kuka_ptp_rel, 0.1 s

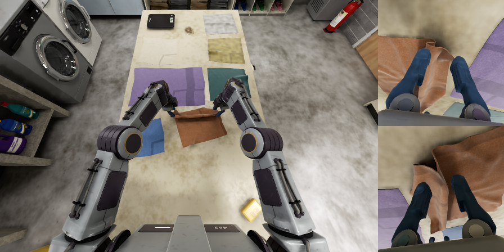R joints 95 -3 21 27 29 -72 -128, 536 -149 878, -12 20 -97, -96 -29 5, 26. L joints 100 -8 22 37 22 -63 -96, 533 89 880, -6 -17 -98, 100 2 -6, 26. Torso joints 464. Base. Head 0 69. Camera 216 0 1481, 36 0 -93, 0 -100 0

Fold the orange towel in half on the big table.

R: PTP_REL {A1 4.10, A2 2.19, A3 1.51, A4 7.42, A5 1.66, A6 4.45, A7 -1.92}
L: PTP_REL {A1 4.83, A2 1.46, A3 3.47, A4 9.65, A5 3.36, A6 5.85, A7 3.19}
